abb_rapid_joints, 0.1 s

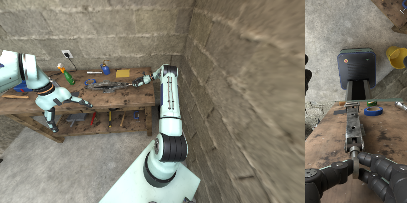R joints 45 53 -7 62 37 89 -54, 690 -556 60, 65 65 -38, 66 -74 -15, 0, tips 0 -11 175, 15 11 178, -15 11 179. L joints -39 31 -7 85 -40 89 102, 532 -15 270, 0 0 -100, 0 -100 0, 152, tips 0 92 177, 15 -91 178, -15 -91 178. Torso joints 522. Camera 21 -59 725, 43 -50 -75, -76 -65 0
T_ROB_R: MoveAbsJ [45.1,52.8,-7.2,62.4,37.2,89.2,-54.2], vmax, fine, tool0;
T_ROB_R: g_MoveTo 0.0;
T_ROB_R: Set_thumb [0.0,-10.9,175.2];
T_ROB_R: Set_index [15.2,10.7,177.5];
T_ROB_R: Set_middle [-15.2,10.6,179.1];
T_ROB_L: MoveAbsJ [-39.5,31.4,-6.9,85.4,-39.9,89.4,101.8], vmax, fine, tool0;
T_ROB_L: g_MoveTo 152.3;
T_ROB_L: Set_thumb [0.0,92.1,176.5];
T_ROB_L: Set_index [15.2,-90.6,178.0];
T_ROB_L: Set_middle [-15.2,-90.6,178.0];
Set_torso [521.6];

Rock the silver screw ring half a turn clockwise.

T_ROB_R: MoveAbsJ [44.2,52.8,-9.4,62.6,38.3,89.9,-45.2], vmax, fine, tool0;
T_ROB_R: Set_thumb [0.0,9.4,164.6];
T_ROB_R: Set_index [15.2,-11.2,167.3];
T_ROB_R: Set_middle [-15.2,-4.6,173.0];
